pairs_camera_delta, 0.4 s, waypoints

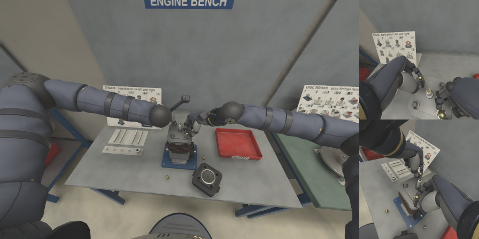R 36 64 542, -36 78 52, -47 -63 62, 4, tips 16 33 124, 16 60 125, 6 44 63, -10 42 57, -22 41 51. L -28 11 589, 36 49 79, 47 63 -61, 4, tips 16 -32 124, 16 -59 125, 6 -44 64, -10 -41 57, -21 -41 51. Base. Head 5 46. Camera 704, 0 -70 -72

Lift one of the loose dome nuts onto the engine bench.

R: position x=+0 y=-16 z=-16 rotation rx=+0.0 ry=-0.1 rz=+0.2 grip=-4 thumb thumb_x=+0 thumb_y=+12 thumb_z=-3 index index_x=+2 index_y=-11 index_z=-3 middle middle_x=+0 middle_y=+1 middle_z=-1 ring ring_x=+0 ring_y=+0 ring_z=+0 little little_x=+0 little_y=+1 little_z=-1 | L: position x=+1 y=-14 z=-14 rotation rx=+0.0 ry=+0.0 rz=+0.2 grip=-4 thumb thumb_x=+2 thumb_y=-13 thumb_z=-4 index index_x=+2 index_y=+12 index_z=-5 middle middle_x=+0 middle_y=-1 middle_z=-1 ring ring_x=-1 ring_y=-1 ring_z=-1 little little_x=+0 little_y=+0 little_z=+0 | base forward=+0 left=+0 turn_left=+0.0
